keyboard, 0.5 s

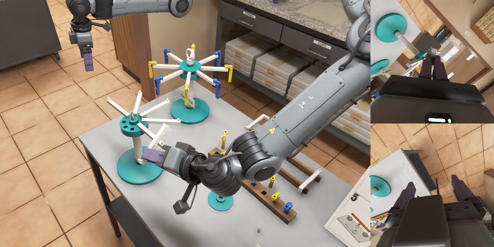R -371 570 961, -9 100 -3, -39 0 92, 94. L -88 542 469, -76 35 56, -55 -80 -24, 11. Base. Camera 1594, 0 68 73, 100 0 0

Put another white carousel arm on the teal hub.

L> a109 r4 w63 k11 e2 j26 x11
